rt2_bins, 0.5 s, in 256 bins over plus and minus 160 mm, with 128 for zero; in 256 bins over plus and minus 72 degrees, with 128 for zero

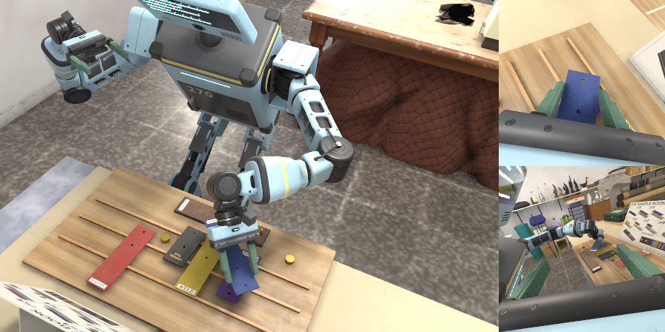R 381 -208 1080, 34 94 -7, 94 -34 -4, 110. L 685 351 835, 49 49 -72, 71 -70 1, 57. Camera 1271 534 1723, -71 -23 -67, -38 92 8

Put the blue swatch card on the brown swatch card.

0 128 128 128 128 128 128 0 92 92 125 128 129 163 147
